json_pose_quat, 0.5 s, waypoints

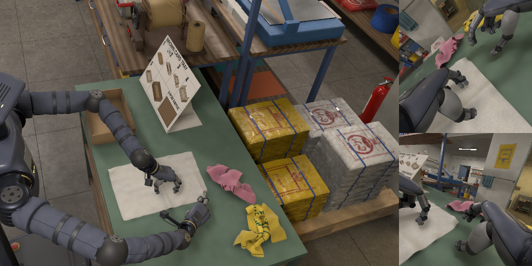R 683 -229 897, 25 62 -75, 81 29 51, 50, tips 15 15 124, 24 79 125, 6 80 125, -10 40 66, -21 39 60. L 604 -109 880, 0 -5 -100, -99 15 -1, 56, tips 15 -11 125, 23 -83 125, 6 -82 125, -10 -40 66, -22 -39 60. Base. Camera 224 -1038 2270, 33 62 -72, 93 -36 11
{"right": {"position": [0.683, -0.229, 0.897], "rotation": [0.058, -0.482, -0.801, -0.350], "gripper": 0.050, "thumb": [0.015, 0.015, 0.124], "index": [0.024, 0.079, 0.125], "middle": [0.006, 0.080, 0.125], "ring": [-0.010, 0.040, 0.066], "little": [-0.021, 0.039, 0.060]}, "left": {"position": [0.604, -0.109, 0.880], "rotation": [0.017, 0.652, -0.758, 0.020], "gripper": 0.056, "thumb": [0.015, -0.011, 0.125], "index": [0.023, -0.083, 0.125], "middle": [0.006, -0.082, 0.125], "ring": [-0.010, -0.040, 0.066], "little": [-0.022, -0.039, 0.060]}, "base": [0.000, 0.000, 0.000]}

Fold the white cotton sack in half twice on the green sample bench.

{"right": {"position": [0.683, -0.228, 0.897], "rotation": [0.058, -0.482, -0.801, -0.349], "thumb": [0.015, 0.014, 0.124], "index": [0.024, 0.080, 0.125], "little": [-0.021, 0.039, 0.059]}, "left": {"position": [0.602, -0.116, 0.854], "rotation": [0.016, 0.652, -0.758, 0.022], "little": [-0.021, -0.039, 0.060]}}
